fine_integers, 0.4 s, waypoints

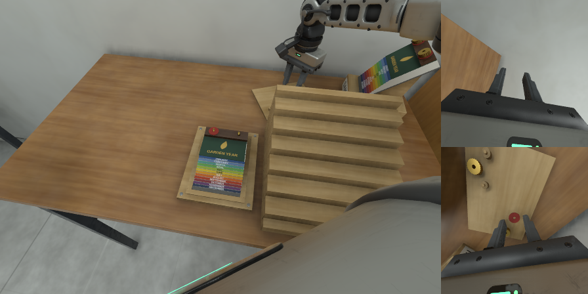R 511 -446 36, 0 0 -100, 95 33 0, 36. L 568 278 194, 96 -15 -23, 23 -4 97, 36. Base. Head -23 55. Camera 107 -28 448, 53 -22 -82, -39 -92 0
51116,-44566,3632,-18221,-25560,12,3584,56781,27850,19423,14595,12474,9924,3637,0,0,0,-3981,9584

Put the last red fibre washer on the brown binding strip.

51135,-44545,1718,-18229,-25582,42,3584,56773,27845,19420,14595,12474,9924,3637,-10,0,0,-3982,9574
